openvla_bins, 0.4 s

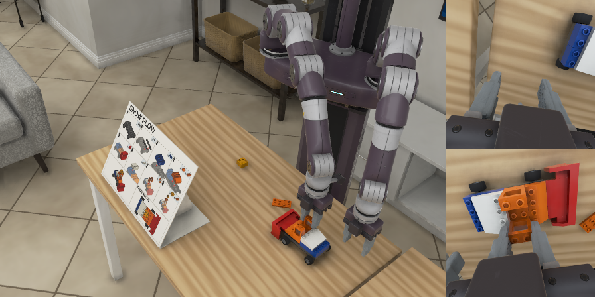R 268 218 1419, -1 77 64, -65 -49 58, 31. L 389 279 1353, -1 77 64, -65 -49 58, 56. Base. Camera 1159, 1 -77 -63

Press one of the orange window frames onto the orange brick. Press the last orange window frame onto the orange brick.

128 131 132 128 128 128 52 128 128 128 128 128 128 152 128 128 128
